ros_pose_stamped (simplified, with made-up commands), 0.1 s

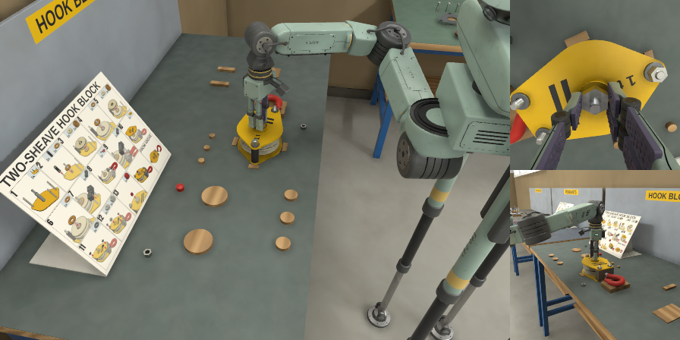R 643 -200 935, 0 0 -100, 39 92 0, 30. Base. Camera 483 713 1603, 14 -72 -68, -98 -18 0
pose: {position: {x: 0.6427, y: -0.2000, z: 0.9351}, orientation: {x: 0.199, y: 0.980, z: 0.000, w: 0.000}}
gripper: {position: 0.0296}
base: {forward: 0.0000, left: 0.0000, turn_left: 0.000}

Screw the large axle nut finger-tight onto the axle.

pose: {position: {x: 0.6419, y: -0.2012, z: 0.9342}, orientation: {x: 0.418, y: 0.909, z: -0.001, w: -0.002}}
gripper: {position: 0.0199}
base: {forward: 0.0001, left: -0.0002, turn_left: 0.000}
